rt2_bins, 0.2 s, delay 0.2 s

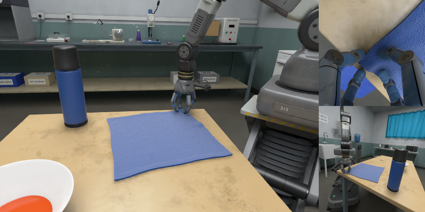R 60 -369 16, 1 0 -100, 82 -57 1, 33, tips 0 -23 123, 23 0 123, 0 23 123, -23 0 123. Camera 713 -5 337, -74 -55 -39, -60 80 2

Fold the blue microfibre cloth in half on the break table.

0 127 128 127 128 128 128 188 128 128 128 128 128 128 128 128 128 128 128 128
